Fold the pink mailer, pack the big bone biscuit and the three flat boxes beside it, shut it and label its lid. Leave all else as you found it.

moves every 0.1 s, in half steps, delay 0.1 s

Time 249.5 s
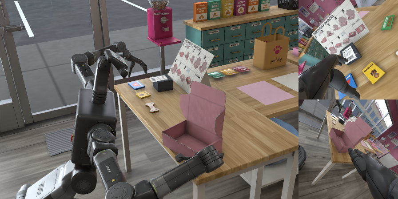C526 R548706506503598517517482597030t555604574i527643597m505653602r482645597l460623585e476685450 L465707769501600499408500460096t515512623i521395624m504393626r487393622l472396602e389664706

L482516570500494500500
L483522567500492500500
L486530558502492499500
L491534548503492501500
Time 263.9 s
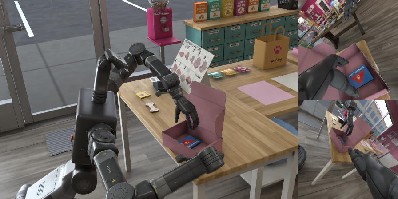C526 R548706506503598518517482597030t555604574i527643597m505653602r482645597l460623585e476685450 L531710608500600500432500573090t515507625i521403627m504400625r488400622l472400605e476647691

L415482561500482500500t500502499m500498500r500497500l500499499
L429490569500482500500
L446496576501480502500r500498500
L456498581501478502500t500501500e418542551
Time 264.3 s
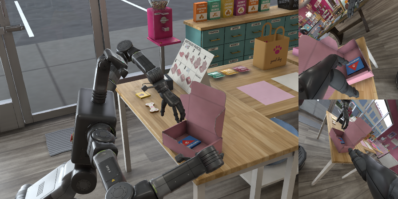C526 R548706506503598518517482597030t555604574i527643597m505653602r482645597l460623585e476685450 L515707620501600500423501563092t515508624i521403627m504399625r488397622l472402605e458646702

L458498586501478502500
L459500588500478500500
L459498590502478499500
L459500590503478501500
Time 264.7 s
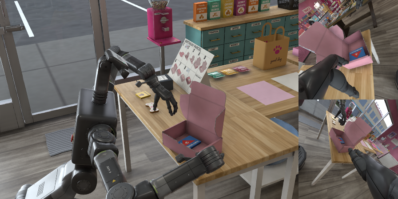C526 R548706506503598518517482597030t555604574i527643597m505653602r482645597l460623585e476686450 L507707638501600499413501550093t515509624i521403627m504398625r488397622l473402606e440657712

L460500592501476502500
L460502592501476502500
L459502590503478501500
L461502590503478501500
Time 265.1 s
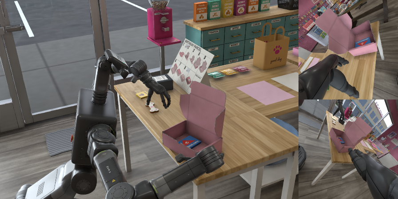C526 R548706506503598518517482597030t555604574i527643597m505653602r482645597l460623585e476685450 L499707657500600499406501535093t515509624i521403627m504398625r488397622l473402606e421675717

L462504591503478501500e440594487
L462504593501476502500
L462504593501476502500e452574476
L463504595503476501500
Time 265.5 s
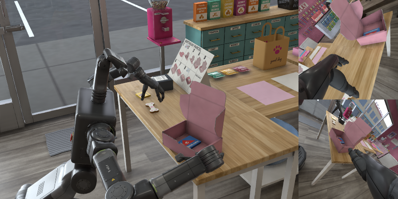C526 R548706506503598517517482597030t555604574i527643597m505653602r482645597l460623585e476684450 L491708675500600499402501519093t515509624i521403627m504398625r488397622l473402606e408696715

L466500597503474501500
L469500600503474501500
L472502603501474502500
L473502605501474502500e478522486
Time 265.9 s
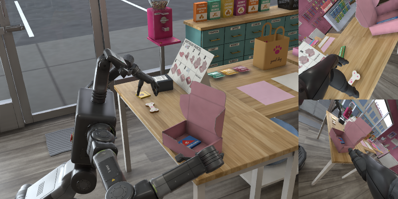C526 R548706506503598517517482597030t555604574i527643597m505653602r482645597l460623585e476685450 L484709695500600500400500501093t515509624i521402627m504398625r488397622l473402605e401709709

L473502600502474499500
L475502600503474501500
L479502598503474501500
L482504595503474501500
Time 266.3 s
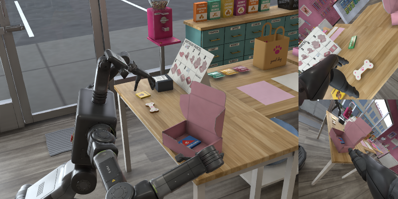C526 R548706506503598517517482597030t555604574i527643597m505653602r482645597l460623585e476685450 L478710716500600500402500482093t515509624i521402627m504398625r488397622l473402605e398713706

L483506593502474499500
L485506590502474499500e494492502
L487508585502474499500
L491516579503476501500
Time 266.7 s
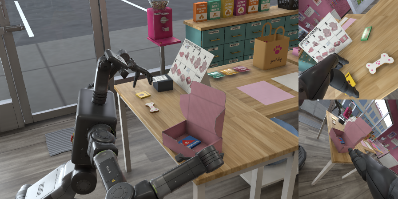C526 R548706506503598517517482597030t555604574i527643597m505653602r482645597l460623585e476686450 L475711735500600500407500464093t515509624i521402627m504398625r488397622l472401605e397713706

L494528574502478499500
L496552567500480500500
L496572556500482500500
L499580534502488499500
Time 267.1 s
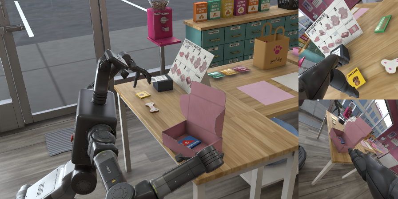C526 R548706506503598517517482597030t555604574i527643597m505653602r482645597l460623585e476686450 L474720749500600499413500450093t515509624i521402627m504398625r488397622l472401605e397713706

L501578515502494499500
L503564503
L503546501
L503524501e494502494
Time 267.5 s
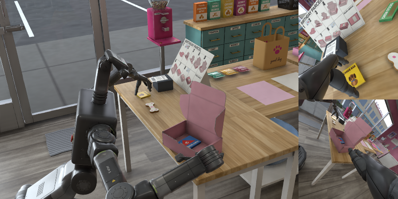C526 R548706506503598517517482597030t555604574i527643597m505653602r482645597l460623585e476686450 L474735753500600500415500447093t515509624i521402627m504398625r488397622l472401605e394718703

hold
hold
hold
hold
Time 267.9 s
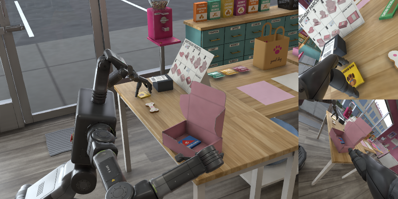C526 R548706506503598517517482597030t555604574i527643597m505653602r482645597l460623585e476685450 L474737753500600500415500447093t515509624i521402627m504398625r488397622l472401605e393718702

hold
L499498498
hold
L501498497
hold
L499498498
hold
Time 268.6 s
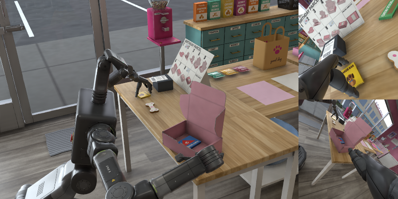C526 R548706506503598517517482597030t555604574i527643597m505653602r482645597l460623585e476685450 L475737753500600500415500447093t515509624i521402627m504398625r488397622l472401605e394719702

hold
L497504497500498500500
L496508495
L496506495
hold
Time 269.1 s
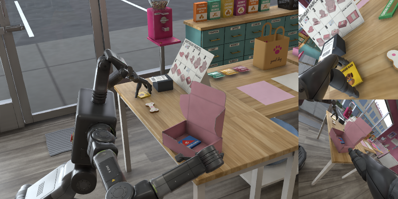C526 R548706506503598517517482597030t555604574i527643597m505653602r482645597l460623585e476685450 L474738752500600500416500446093t515509624i521402627m504398625r488397622l472401605e393719701

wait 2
Lt500495500i500499499m500506500r500504500l500505502
hold
Lt500495500i500498499r500504500l500506502
Lt500495500m500505500r500504500l499506501
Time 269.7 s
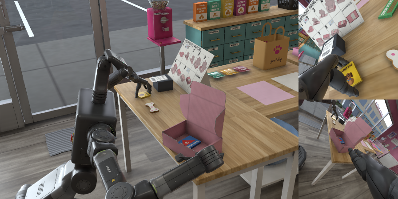C526 R548706506503598517517482597030t555604574i527643597m505653602r482645597l460623585e476685450 L474738752500600500416500446086t515504624i520405627m504403625r488400622l473407608e393720701

Lt500495500m500505500r500504500l499505501
Lt500495500i501495498m500505500r500504500l499502500
Lt500495500i501491498m500505500r500504500l499499499
Lt500495500m500505500r500504500l499497498
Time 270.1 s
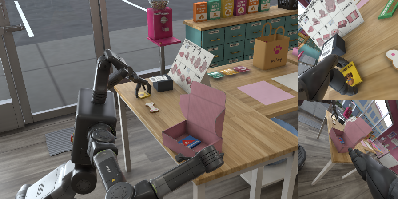C526 R548706506503598517517482597030t555604574i527643597m505653602r482645597l460623585e476685450 L474738752500600500416500446077t515499624i520405627m504408625r488405622l473417611e393720701

Lt500499500m499500500r500504500l499496498
Lt500494500i500499500m500501500r500501500l499489497
Lt500487500i500504501m500503500
Lt500482500i499508502m500506500
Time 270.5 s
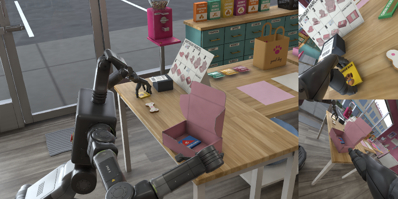C526 R548706506503598517517482597030t555604574i527643597m505653602r482645597l460623585e476685450 L474738752500600500416500446078t515497624i521398626m504409625r488409622l473416611e393720701

Lm500507500
Lt499485499i500506501m501511499r500503500l500501500
Lm501512499r500504500
hold
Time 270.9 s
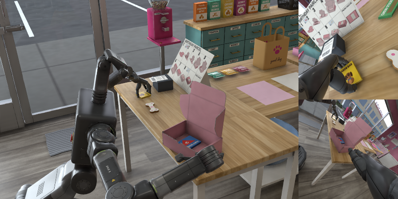C526 R548706506503598517517482597030t555604574i527643597m505653602r482645597l460623585e476685450 L474738752500600500416500446071t516492625i521405627m504407625r488407622l472408608e393720701

Li500502500r500504500
L500496500r500504500
L498482501
L497466499
L496450495
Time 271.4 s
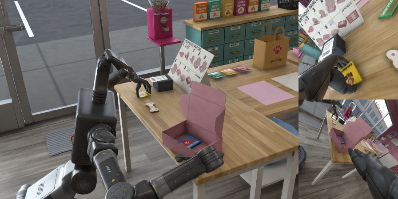C526 R548706506503598517517482597030t555604574i527643597m505653602r482645597l460623585e476685450 L474737752500600500416500446071t516493625i521406627m504408625r487408621l472409608e393719701

L495438491
L492434488
L490438484t498485499r501504500
L493442479
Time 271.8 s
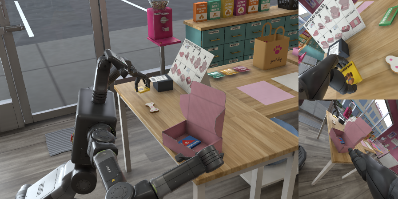C526 R548706506503598517517482597030t555604574i527643597m505653602r482645597l460623585e476685450 L473726751500600500416501446071t516493625i521406627m504408625r487408621l472409608e394716704

L494448477
L497458478
L497468484
L499482490
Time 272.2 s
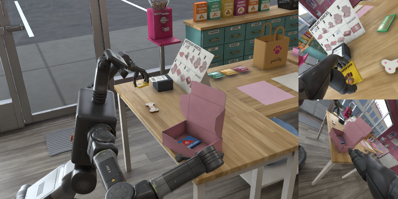C526 R548706506503598517517482597030t555604574i527643597m505653602r482645597l460623585e476685450 L472715746500600500416501446071t516493625i521406627m504408625r488409621l472409608e396714705

hold
hold
hold
Lt497485499
L503498497
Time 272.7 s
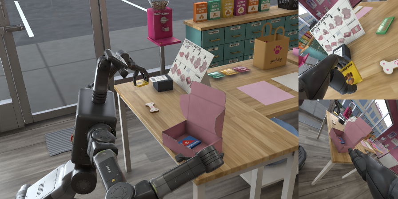C526 R548706506503598517517482597030t555604574i527643597m505653602r482645597l460623585e476685450 L472713745500600500416500446071t516493625i521406627m504408625r488409621l472409608e396713706

L510498492500502500500
L519498487500504500500
L528496482500506500500e515498507
L535496477500508500500
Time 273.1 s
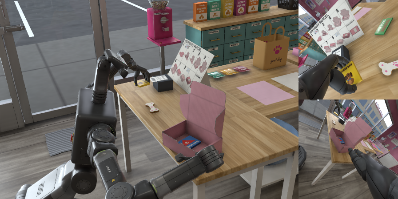C526 R548706506503598517517482597030t555604574i527643597m505653602r482645597l460623585e476685450 L474714743500600500415500448071t515493624i521406627m504408625r488408621l472409608e397712706

L541496473500510500500e525498510
L548494467499512498500e529498511
L551490459499512498500e534496512
L552490455500512500500e534490514
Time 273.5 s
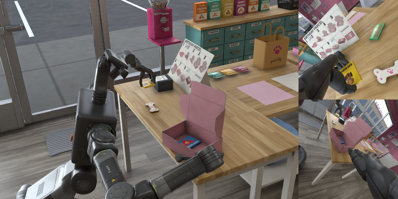C526 R548706506503598517517482597030t555604574i527643597m505653602r482645597l460623585e476685450 L484713737500600500411500454071t515493624i521406627m504408625r488408621l472409608e402712709

L555488451500514500500e535486515
L556486449499516498500e537482515
L557480444499516498500e537478515
L552480442500516500500e537474515
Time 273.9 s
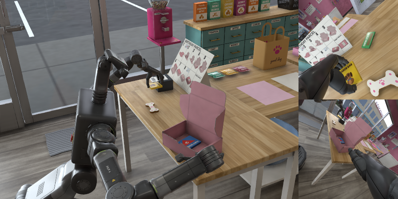C526 R548706506503598517517482597030t555604574i527643597m505653602r482645597l460623585e476685450 L496711727500600500407500464071t515493624i521406627m504408625r488408621l472409608e409709712

L547480439500516500500e535472515
L545478440499516498500e532470512
L539478442499514498500e529466511
L532478445499512498500e522462509
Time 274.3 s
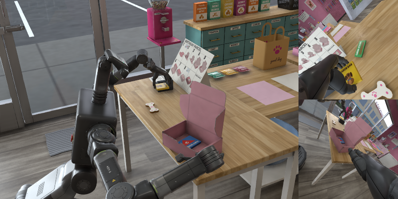C526 R548706506503598517517482597030t555604574i527643597m505653602r482645597l460623585e476685450 L506707715500600500403500475071t515493624i521406627m504408625r488408621l472409608e417702715

L527484448499512498500e520464508
L522482454499512498500t499485499m501511499r500504500e515464507
L517484463499508498500e515472506
L512486468499506498500e516484503
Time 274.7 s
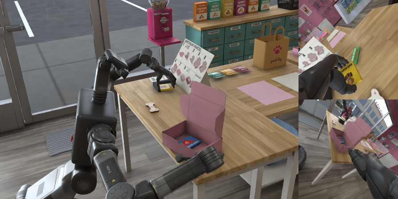C526 R548706506503598517517482597030t555604574i527643597m505653602r482645597l460623585e476686450 L512704705500600500402500483071t515493624i521406627m504408625r488409621l472409608e421694717

L510488469499506498500e523500500
L509488465500508500500
L510486456500510500500
L511484439500510500500e549516496
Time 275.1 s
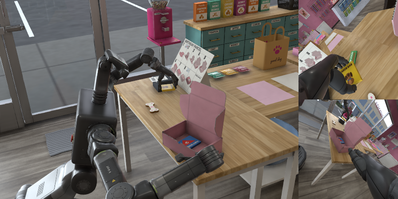C526 R548706506503598517517482597030t555604574i527643597m505653602r482645597l460623585e476686450 L514702698500600500401500488071t515493624i521406627m504408625r488409621l472409608e425693717

L504486425499510498500e539498497
L492490433499508498500e508474504
L482500455e483460506
L481500475e470456504
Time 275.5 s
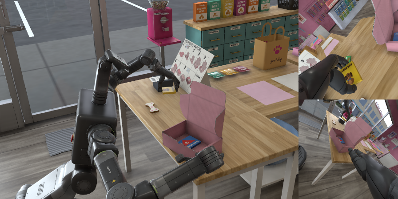C526 R548706506503598517517482597030t555604574i527643597m505653602r482645597l460623585e476686450 L515700684500600500400501494071t515493624i521406627m504408625r488409621l472409608e432693717

L480504484498498501500e467462503
L481506488498496501500t500484499i499501500e470470500
Re500496500 L482508489500496500500
L482508491500496500500e475480500
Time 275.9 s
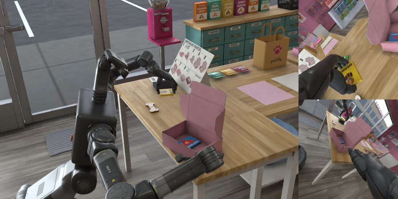C526 R548706506503598517517482597030t555604574i527643597m505653602r482645597l460623585e476685450 L511701681500600500400500492071t515493624i521406627m504408625r488409621l472409608e426685718

Re503508501 L483512493500496500500
L484502495499496498500
L484510495500496500500
L488504496
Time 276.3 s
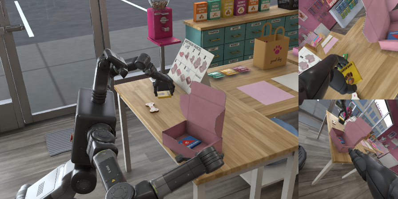C526 R548706506503598517517482597030t555604574i527643597m505653602r482645597l460623585e476685450 L508703679500600500401500489071t515493624i520406627m504408625r488409621l472409608e422683718

L488504496500498500500
L489504498500498500500
L491502499500498500500
hold
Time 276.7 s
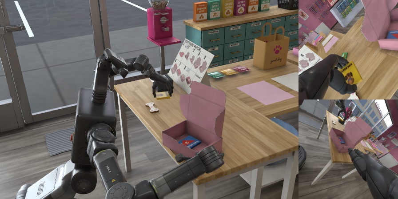C526 R548706506503598517517482597030t555604574i527643597m505653602r482645597l460623585e476685450 L506705679500600500401500487071t515493624i520406627m504408625r488409621l472409608e419682717

L497498499
L497498499
hold
hold
L498498501
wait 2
L496498501t498485499i501501501r500504501
hold
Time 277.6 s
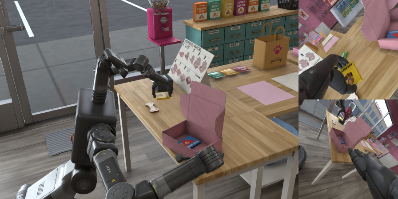C526 R548706506503598517517482597030t555604574i527643597m505653602r482645597l460623585e476685450 L506705679500600500401500487071t515493624i520406627m504408625r488409621l472409608e419682717

hold
hold
L497498478500496500500
L496498451500494500500
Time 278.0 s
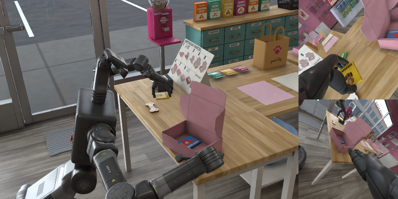C526 R548706506503598517517482597030t555604574i527643597m505653602r482645597l460623585e476685450 L505705679500600500401500487071t515493624i521405627m504408625r488409622l472409608e418681717

L497500425500492500500
L497500412500490500500
L500502407500490500500
L502502408500490500500e639524469
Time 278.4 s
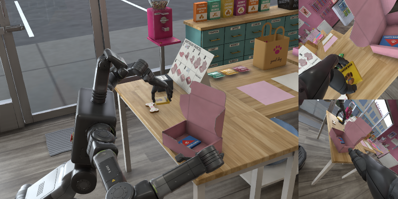C526 R548706506503598517517482597030t555604574i527643597m505653602r482645597l460623585e476685450 L505705663500600500402500481071t515493624i521406627m504408625r488409622l472409608e434688717

L505500411500490500500e632498459
L508498413500490500500e621476452
L513500415500490500500e607460448
L519504419500490500500e596454446
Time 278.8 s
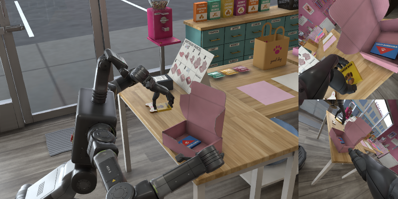C526 R548706506503598517517482597030t555604574i527643597m505653602r482645597l460623585e476685450 L507706644501600500404501474071t515493624i521405627m504408625r488409622l472409608e462689710

L524504422498490501500e587450440
L528502423498490501500e580446437
L533498425498488501500e568442434
L537498428500488500500e557438432
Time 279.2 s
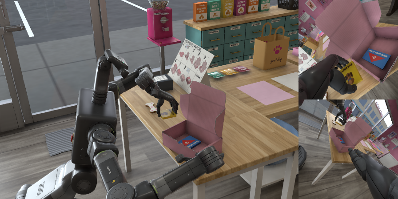C526 R548706506503598517517482597030t555604574i527643597m505653602r482645597l460623585e476686450 L513707628500600500406500466071t515493624i521405627m504408625r488409622l472409608e481679698

L539500434500486500500e548440431
L541504435500484500500e543440428
L544504438499484498500e536442426
L548504437499484498500e531442424
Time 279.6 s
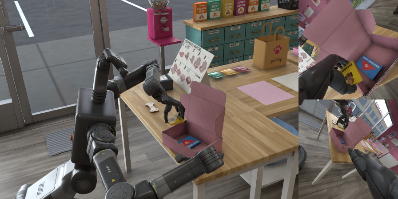C526 R548706506503598517517482597030t555604574i527643597m505653602r482645597l460623585e476685450 L522708614499600500410500456071t515493624i521405627m504408625r488409622l472409608e492666683

L553504439497482499500e526446421
Re502502499 L558504442497482499500e521448419
L563504444499482498500e520462417
L564502446499484498500
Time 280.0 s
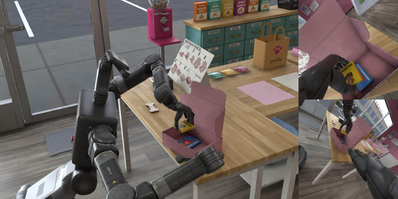C526 R548706506503598517517482597030t555604574i527643597m505653602r482645597l460623585e476686450 L534709601500600500416500445071t515493624i521405627m504408625r488409622l472409608e497655667

L563508449500484500500
L561510456500486500500
L551510465499488498500e516512442
L538506476499492498500
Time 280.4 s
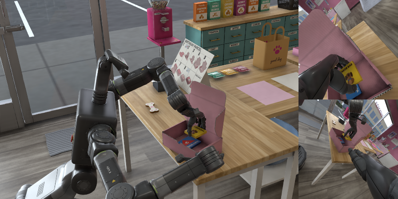C526 R548706506503598517517482597030t555604574i527643597m505653602r482645597l460623585e476685449 L547711591499600500423500436071t515493624i521405627m504408625r488409622l472409608e502654651

L519500489499496498500
hold
hold
hold
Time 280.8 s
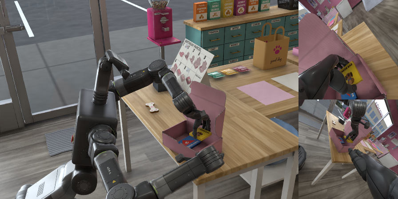C526 R548706506503598517517482597030t555604574i527643597m505653602r482645597l460623585e476685449 L551712588500600500425500434071t515493624i521405627m504408625r488409622l472409608e503655645

L498500501
hold
L498500501
L499508503
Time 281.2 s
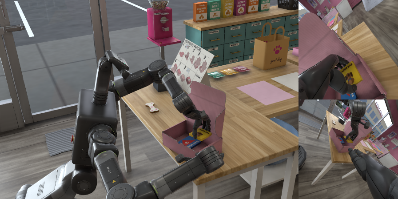C526 R548706506503598518517482597030t555604574i527643597m505653602r482645597l460623585e476685449 L551712588500600500425500434071t515493624i521405627m504408625r488409622l472409608e503655645

L499520503
L496534501
L496542499
L496546499
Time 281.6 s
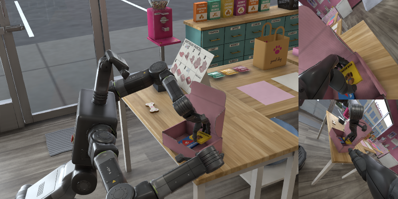C526 R548706506503598517517482597030t555604574i527643597m505653602r482645597l460623585e476685449 L551718588500600500425500434071t515493624i521405627m504408625r488409622l472409608e504658645

L498544501
L499544503e504520494
Re501500502 L497544503
L494542502
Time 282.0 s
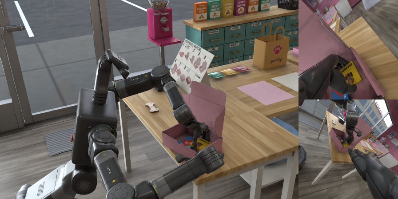C526 R548706506503598517517482597030t555604574i527643597m505653602r482645597l460623585e476685449 L552728588500600500425500434071t515493624i521405627m504408625r488409622l472409608e506663645

L494542502
L498530501
L498522501i499501500r500503500
L496510501
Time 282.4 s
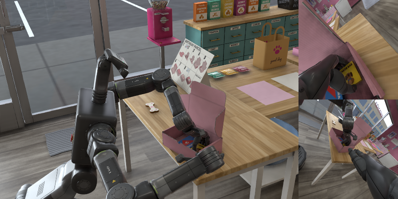C526 R548706506503598518517482597030t555604574i527643597m505653602r482645597l460623585e476685450 L551736588500600500425500434071t515493624i521405627m504408625r488409622l472409608e507667644

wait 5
L499496503
hold
hold
hold
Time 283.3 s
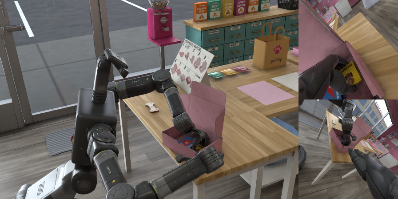C526 R548706506503598518517482597030t555604574i527643597m505653602r482645597l460623585e476685450 L551737588500600500425500434071t515493624i520406628m504409625r488409622l472409608e507668644

Lt500492500m500505500r500501500
Lt500501500m500501500r500501500
Li500499500m500499500r500499500l500499500
Lt500501500i500498500m500498500r500498500l500498500
Lt500501500m500497500r500497500l500497499
Lt500502500m500497500r500496500
Ll500497499
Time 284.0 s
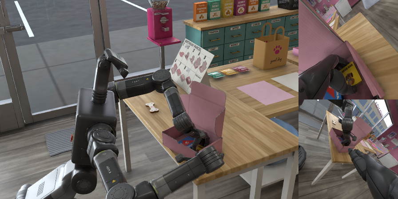C526 R548706506503598518517482597030t555604574i527643597m505653602r482645597l460623585e476685450 L551737588500600500425500434075t515496624i520406627m504407625r487407622l472407608e507668644

hold
hold
hold
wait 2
L497468499
